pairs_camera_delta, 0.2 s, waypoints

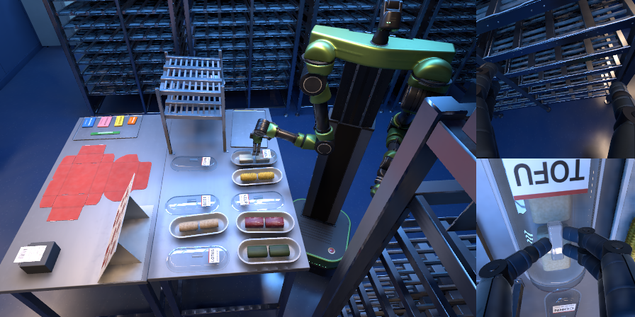R 102 -40 1785, -12 78 61, 7 62 -78, 10, tips 0 -13 142, 12 14 145, -12 14 146. L 667 262 1294, 15 95 -26, -94 22 26, 126, tips 0 75 145, 12 -74 147, -12 -74 147. Base. Camera 1289, 0 -72 -69

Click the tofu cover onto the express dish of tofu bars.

R: position x=+0 y=-1 z=-2 rotation rx=+0.0 ry=-0.1 rz=+0.1 grip=+1 thumb thumb_x=+0 thumb_y=-2 thumb_z=+0 index index_x=+0 index_y=+2 index_z=+0 middle middle_x=+0 middle_y=+2 middle_z=+0 | L: position x=+0 y=+0 z=+0 | base forward=+0 left=+0 turn_left=+0.0
